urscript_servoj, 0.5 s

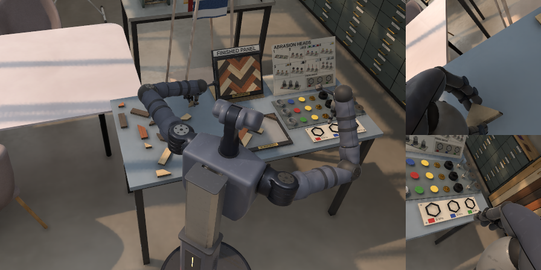R joints 77 36 -30 99 51 -115 32, 572 -254 361, 0 0 -100, 100 0 0, 96, tips 15 -12 123, 21 106 124, 4 106 125, -13 107 122, -28 104 102. L joints 88 64 -103 91 51 -76 97, 570 478 64, 0 0 -100, -50 -87 0, 24, tips 16 -27 124, 24 -66 125, 6 -66 126, -10 -43 56, -22 -42 50. Torso joints 703. Base. Camera -859 -386 1530, 61 34 -72, 52 -85 5
servoj([1.3448, 0.6233, -0.5199, 1.7211, 0.8960, -2.0115, 0.5668]) # right
rq_move(0) # right
set_thumb([0.015, -0.012, 0.123]) # right
set_index([0.021, 0.106, 0.124]) # right
set_middle([0.004, 0.106, 0.125]) # right
set_ring([-0.013, 0.107, 0.122]) # right
set_little([-0.028, 0.104, 0.102]) # right
servoj([1.5296, 1.1232, -1.8033, 1.5907, 0.8816, -1.3248, 1.6937]) # left
rq_move(192) # left
set_thumb([0.016, -0.027, 0.124]) # left
set_index([0.024, -0.066, 0.125]) # left
set_middle([0.006, -0.066, 0.126]) # left
set_ring([-0.010, -0.043, 0.056]) # left
set_little([-0.022, -0.042, 0.050]) # left
set_torso([0.703])
set_base([0.000, 0.000, 0.0000])

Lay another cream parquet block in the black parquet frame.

servoj([1.3407, 0.6249, -0.5188, 1.7239, 0.8965, -2.0097, 0.5674]) # right
servoj([1.5036, 0.7083, -1.7615, 1.4400, 0.9995, -1.6732, 2.1316]) # left
rq_move(231) # left
set_thumb([0.016, -0.039, 0.121]) # left
set_index([0.023, -0.061, 0.124]) # left
set_middle([0.006, -0.059, 0.123]) # left
set_ring([-0.010, -0.042, 0.057]) # left
set_little([-0.021, -0.042, 0.051]) # left
set_torso([0.705])
set_base([0.000, 0.000, 0.0005])
